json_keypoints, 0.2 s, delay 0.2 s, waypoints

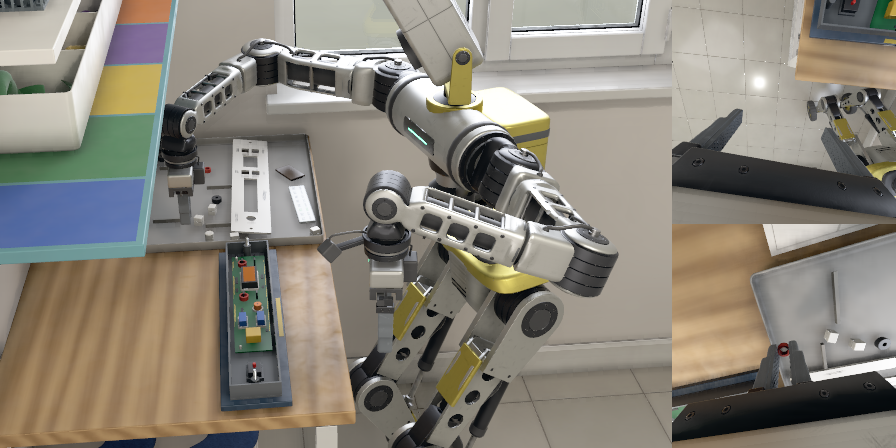R 496 -262 72, 0 0 -100, -32 -95 0, 15. L 358 380 199, 0 0 -100, -42 -91 0, 110. Base. Camera 894 1469 1075, -33 -80 -51, -92 39 -1
{"right": {"points": [496.2, -261.9, 191.8, 501.7, -245.5, 71.8, 490.6, -278.9, 71.8]}, "left": {"points": [358.2, 379.8, 318.8, 330.4, 320.8, 198.9, 385.5, 438.6, 198.7]}, "base": [0.0, 0.0, 0.000]}

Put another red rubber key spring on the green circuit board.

{"right": {"points": [471.6, -156.9, 212.7, 474.2, -147.9, 92.7, 467.9, -166.9, 92.8]}, "left": {"points": [357.9, 379.5, 318.5, 331.5, 320.4, 198.4, 385.3, 438.8, 198.7]}}
